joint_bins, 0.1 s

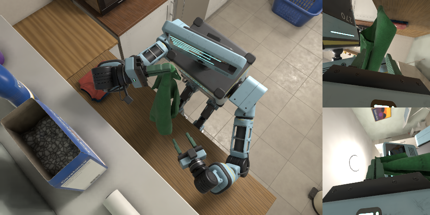R joints 129 -6 -17 44 144 -92 -124, 396 14 1548, -73 66 17, -12 12 -99, 3. L joints 79 35 -19 97 132 -94 -43, 438 160 1190, -35 -91 -23, 93 -36 -1, 56. Torso joints 430. Base. Camera 691 257 2134, -29 -26 -92, -69 72 2

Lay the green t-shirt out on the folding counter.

128 128 128 128 128 128 128 0 129 122 125 128 131 125 127 123 128 128 128 128
